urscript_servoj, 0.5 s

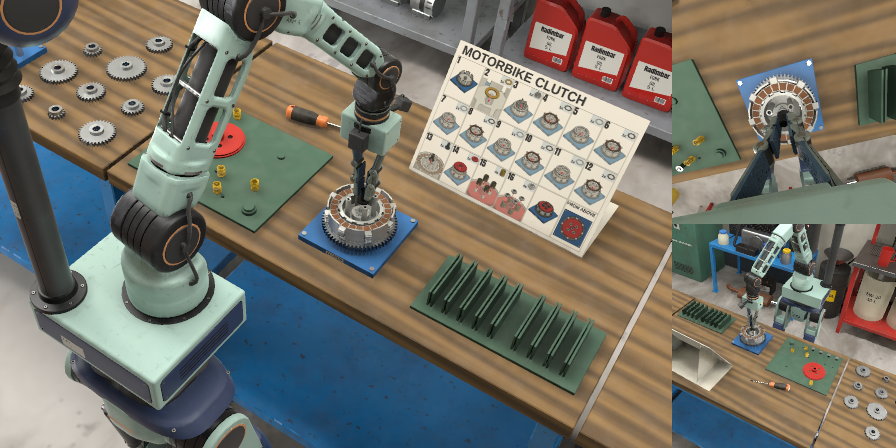R joints 8 25 -7 111 4 44 -17, 471 -103 1009, 0 0 -100, 0 -100 0, 13. Torso joints 431. Base. Camera -550 -662 2113, 59 36 -72, 56 -83 5
servoj([0.1370, 0.4439, -0.1135, 1.9298, 0.0702, 0.7730, -0.2934])
rq_move(232)
set_torso([0.431])
set_base([0.000, 0.000, 0.0000])

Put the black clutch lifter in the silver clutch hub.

servoj([0.1354, 0.4512, -0.1096, 1.9432, 0.0701, 0.7534, -0.2968])
rq_move(255)
set_base([0.000, 0.000, -0.0001])
